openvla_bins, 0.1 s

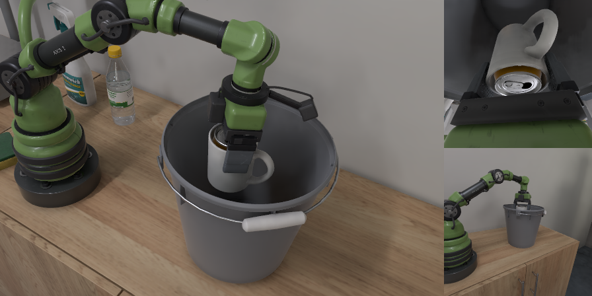R 16 -2 619, -16 75 64, 13 66 -74, 79. Camera 651, 6 -75 -66

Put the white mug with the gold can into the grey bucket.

130 142 139 128 128 128 193
